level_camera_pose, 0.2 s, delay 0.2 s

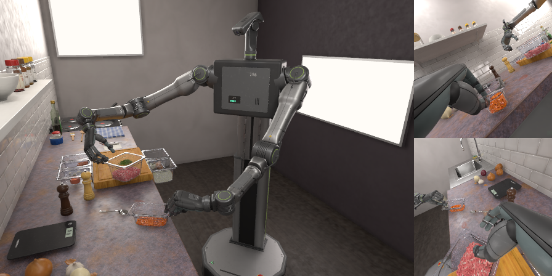R -494 526 1316, 72 69 2, -23 27 -94, 50, tips 18 22 148, 25 90 149, 5 89 149, -15 91 145, -33 93 130. L -158 659 1008, -70 71 11, 71 71 -4, 0, tips 19 -45 148, 20 -65 149, 7 -53 74, -12 -51 67, -26 -50 60. Camera 722, 0 32 95, 100 0 0
R376631579572569502477527406050t500500500i500500500m500500500r500500500l500500500 L460665502430571511571571496000t500500500i500500500m500500500r500500500l500500500

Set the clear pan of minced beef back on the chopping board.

R381641577572569502477527406050 L461665502430571512571571496000t501492498i502511496m500501501r500501500l501501500
